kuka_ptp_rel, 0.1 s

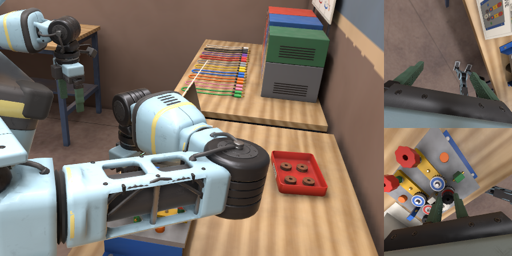R joints 106 17 -91 110 84 -89 168, 393 -15 132, 0 0 -100, -97 -25 0, 26. L joints 114 75 -86 117 -87 95 -137, 411 381 208, 0 0 -100, 0 -100 0, 110. Torso joints 445. Base. Camera 30 -636 654, 58 68 -45, 78 -62 6

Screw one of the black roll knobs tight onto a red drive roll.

R: PTP_REL {A1 -0.01, A2 0.11, A3 0.01, A4 0.17, A5 -0.07, A6 0.02, A7 0.16}
R: GRIP(38.3)
